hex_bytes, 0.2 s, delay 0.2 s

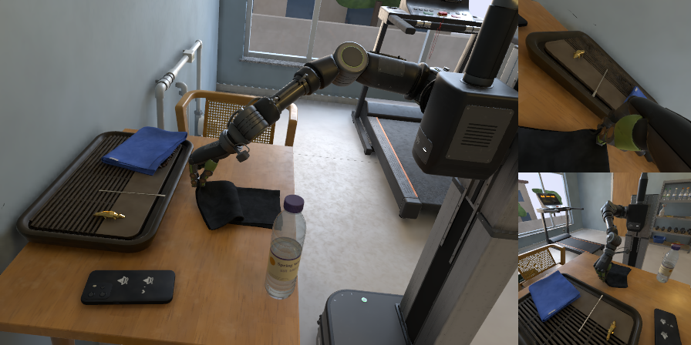R -99 565 849, -3 100 0, -99 -3 14, 0, tips 17 50 111, 25 67 113, 7 59 117, -12 48 55, -26 46 51. Camera 621, 5 52 85, 100 -9 0

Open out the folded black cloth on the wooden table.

73C850871765824868FFF800800800800800800800800800800800800800800800
